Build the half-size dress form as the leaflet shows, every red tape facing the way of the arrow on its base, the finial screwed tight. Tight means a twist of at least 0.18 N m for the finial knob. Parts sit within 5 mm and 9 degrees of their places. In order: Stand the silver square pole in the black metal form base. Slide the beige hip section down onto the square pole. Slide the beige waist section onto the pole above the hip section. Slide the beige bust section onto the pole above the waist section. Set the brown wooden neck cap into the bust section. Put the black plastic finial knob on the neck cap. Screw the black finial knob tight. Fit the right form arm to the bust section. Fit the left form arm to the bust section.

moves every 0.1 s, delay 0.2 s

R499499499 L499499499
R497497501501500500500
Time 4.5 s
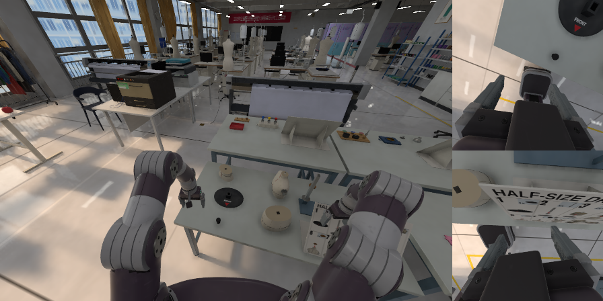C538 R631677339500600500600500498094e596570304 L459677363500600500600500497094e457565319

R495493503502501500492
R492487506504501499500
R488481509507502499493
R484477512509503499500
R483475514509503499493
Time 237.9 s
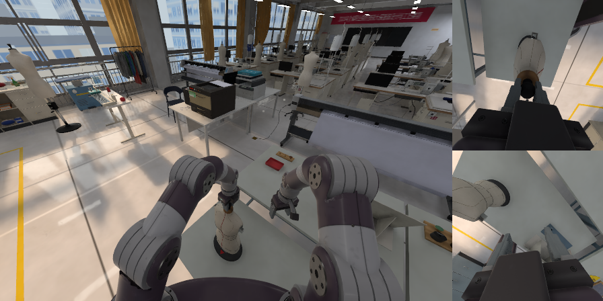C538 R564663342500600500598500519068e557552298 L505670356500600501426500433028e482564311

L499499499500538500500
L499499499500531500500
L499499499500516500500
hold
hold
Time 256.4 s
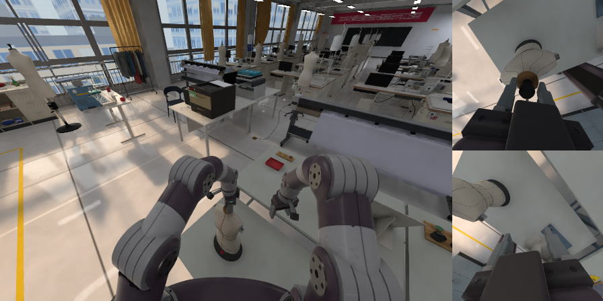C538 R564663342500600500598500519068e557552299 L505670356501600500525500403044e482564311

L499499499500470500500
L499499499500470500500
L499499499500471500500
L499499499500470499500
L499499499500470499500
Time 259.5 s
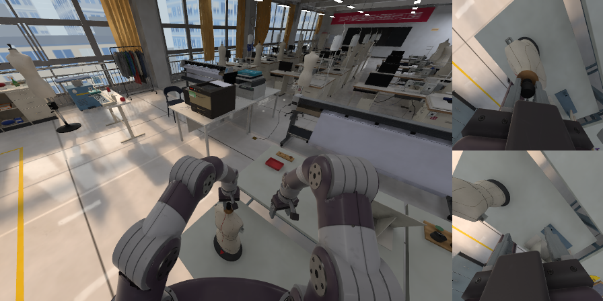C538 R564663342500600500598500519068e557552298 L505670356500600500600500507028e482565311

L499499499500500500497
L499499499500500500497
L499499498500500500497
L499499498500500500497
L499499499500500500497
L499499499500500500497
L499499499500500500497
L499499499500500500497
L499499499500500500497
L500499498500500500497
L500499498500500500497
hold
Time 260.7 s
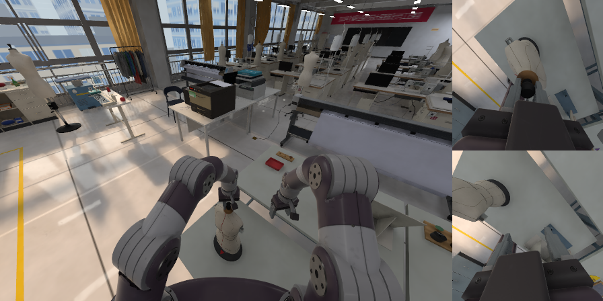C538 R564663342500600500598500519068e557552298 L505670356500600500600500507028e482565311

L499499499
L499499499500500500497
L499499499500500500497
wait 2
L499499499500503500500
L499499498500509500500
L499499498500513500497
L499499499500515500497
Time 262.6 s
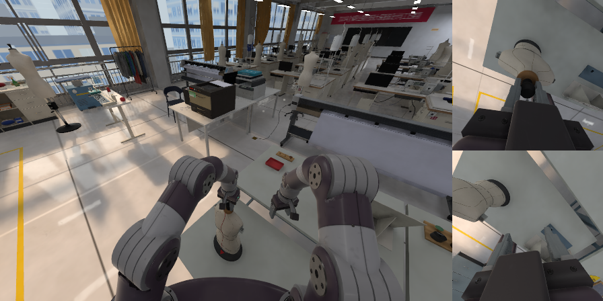C538 R564663342500600500598500519068e557552299 L505670356501600500587500450028e482564311

L499499499500514500497
L499499499500515500497
L499499499500515500497
L499499498500515500497
L499499498501512500497
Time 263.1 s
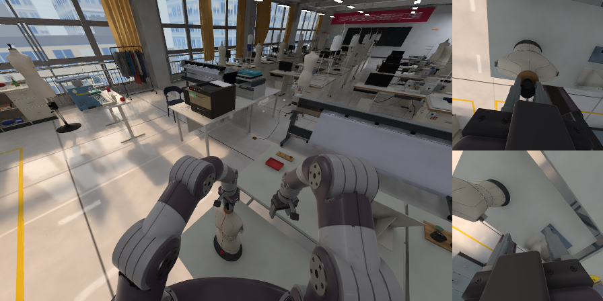C538 R564663342500600500598500519068e557552298 L505670356501600500569500428028e482565311

L499499499501506500497
hold
L499499499500500500500
hold
hold
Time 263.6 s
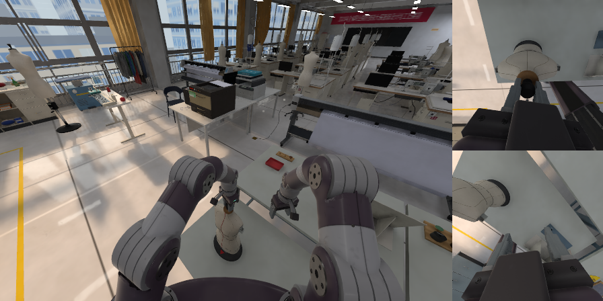C538 R564663342500600500598500519068e557552298 L505670356501600500556500417028e482565311

L499499499500507500497
L499499499500522500497
L499499499500532500497
L499499499501535500497
L499499499501536500497
L499499499500536501500
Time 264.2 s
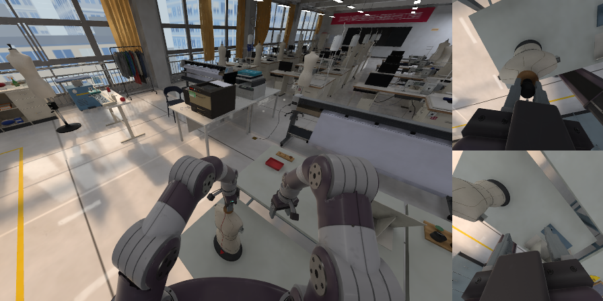C538 R564663342500600500598500519068e557552298 L505670356501600500523500403028e482565311

L499499499500537501500
L499499499501537500500
L499499499501536500500
L499499499501535500500
L500499499500536500500
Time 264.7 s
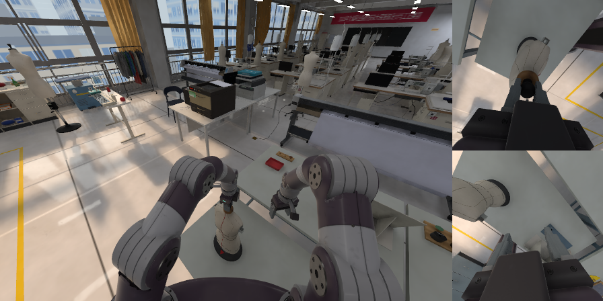C538 R564663342500600500598500519068e557552298 L505670356500600500455500411028e482565311

L500499499500537500500
L499499499500536500500
L499499499501536500500
L499499499501536500500
L499499499500529500500
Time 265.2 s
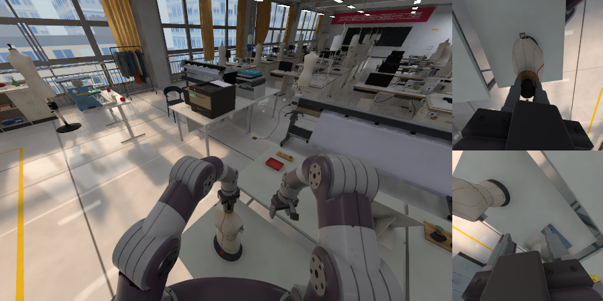C538 R564663342500600500598500519068e557552298 L505670356500600500408500460028e482565311

L499499499500514500500
hold
hold
L499499499500500500516
hold
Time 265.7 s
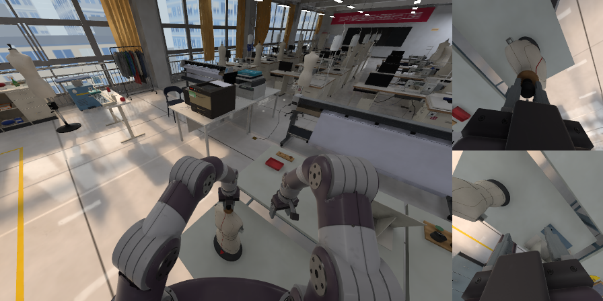C538 R564663342500600500598500519068e557552299 L505670357500600500400500493028e482565311

hold
hold
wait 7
L499499498500494500500
L499499498500482500500
L500499499500473500500
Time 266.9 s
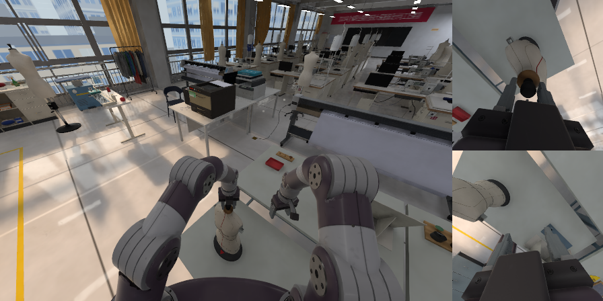C538 R564663342500600500598500519068e557552299 L505670357500600500400500493044e482565311

L500499499500470500500
L499500499500470500500
L499500499500470500500
L499499498500469500500
L499499498500470500500
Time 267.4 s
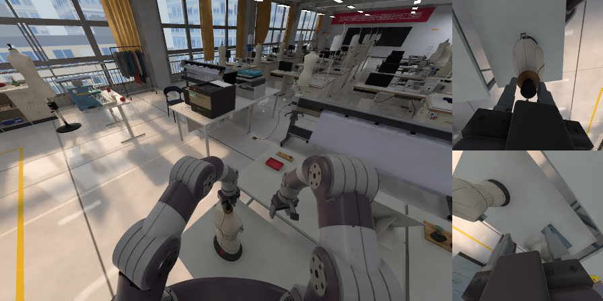C538 R564663342500600500598500519068e557552299 L505670356500600500414500449044e482565311

L499499499500471500500
L499499499500471500500
L499499499500470500500
L499499499500470500500
L499499498500470500500
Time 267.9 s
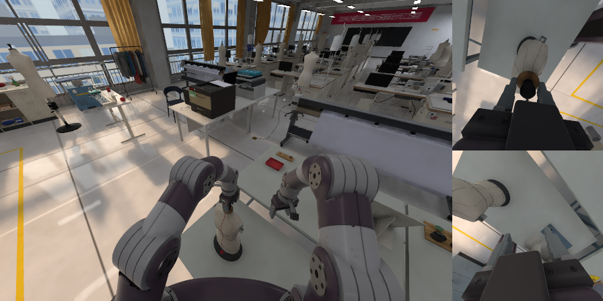C538 R564663342500600500598500519068e557552299 L505670356500600500457500410044e482565311

L500499498500470500500
L500499499500470500500
L499499499500470500500
L499499499501470499500
L499500499501470499500
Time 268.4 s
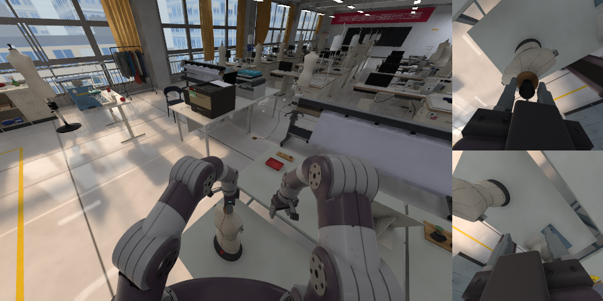C538 R564663342500600500598500519068e557552299 L505670356500600500513500401044e482565311

L499499499500470500500
L499499499499470500500
L499499499500470500500
L499499499500470500500
L499499498500471500500
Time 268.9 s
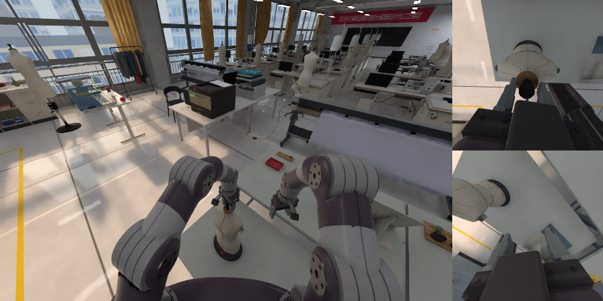C538 R564663342500600500598500519068e557552299 L505670356501600500566500425044e482565311

L499499498500470500500
L500499499500470499500
L500499499500470499500
L499500499500470500500
L499500499500476500500
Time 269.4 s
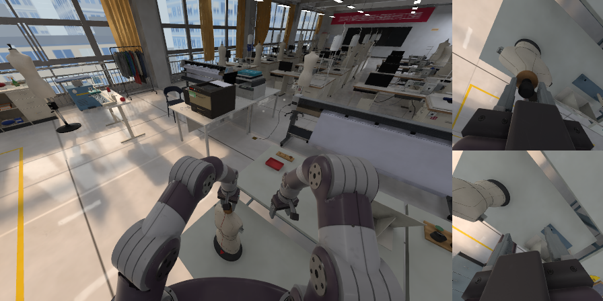C538 R564663342500600500598500519068e557552299 L505670356501600500596499473044e482565311

L499499499500488500500
hold
hold
hold
hold
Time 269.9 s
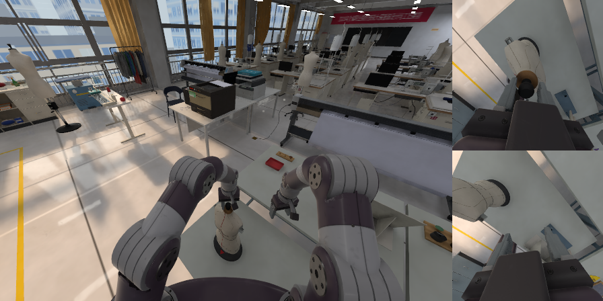C538 R564663342500600500598500519068e557552299 L505670356500600500600500507044e482565311

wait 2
L499499499500500500497
L499499499500500500497
L499499499500500500497
hold
L499499499500500500497
hold
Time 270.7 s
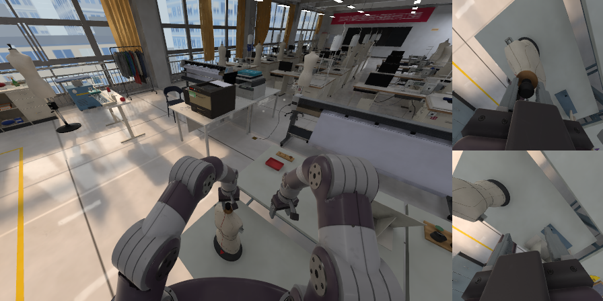C538 R564663342500600500598500519068e557552299 L505670356500600500600500507038e482565311

L499499499500500499497
hold
L499500498501500500497
hold
L500499499500500500497
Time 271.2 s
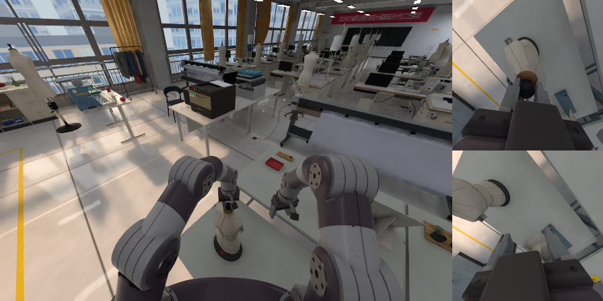C538 R564663342500600500598500519068e557552299 L505670357501600500600499507032e482565311

hold
L499499499500500500497
L499498499500500500497
L499498499500500500497
L499499499500500500497
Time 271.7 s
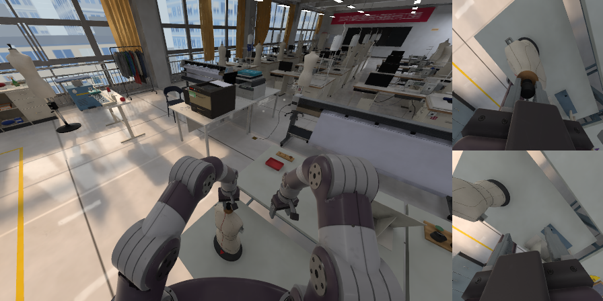C538 R564663342500600500598500519068e557552298 L505670356501600500600499507028e482565311

L499499498500500500497
L499498498500500500497
L499498499500500500497
L499499499500500500497
L499499499500500500497
L499498498500500500497
L500498498500500500497
L500499499
L499499499500500500497
L499498499500500500497
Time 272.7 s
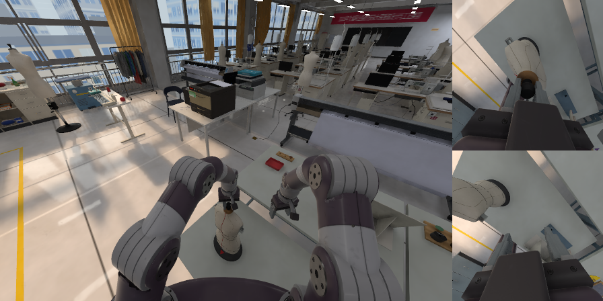C538 R564663342500600500598500519068e557552298 L505670356501600500600499507028e482565311

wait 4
L499499498500500500497
L499499498500500500497
hold
hold
L499499499500508500500
L499499499500523500497
L499499499500534500497
